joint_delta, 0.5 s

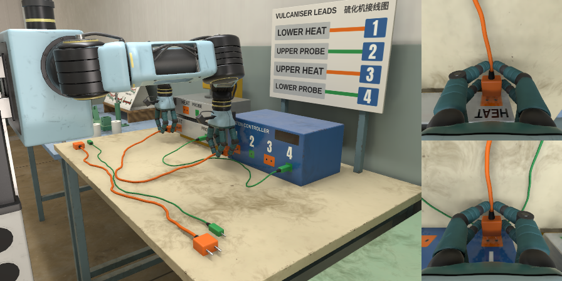R joints 93 17 -107 76 98 -76 -33, 521 -53 49, -2 0 -100, 0 100 0, 2, tips 19 -9 132, 19 9 132, -19 23 131, -19 -23 131. L joints 89 54 -99 86 90 -81 -59, 520 314 53, -3 1 -100, 2 100 1, 2, tips 19 8 132, 19 -10 132, -19 -23 131, -19 23 131. Torso joints 698. Base. Camera -110 -878 375, 56 78 -27, 81 -59 -1

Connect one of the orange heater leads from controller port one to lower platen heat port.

R496490503474502496485498t500526485i500464475m500464482r500537481 L499486503476503498490498t500473484i500535476m500535482r500465482 B500500500
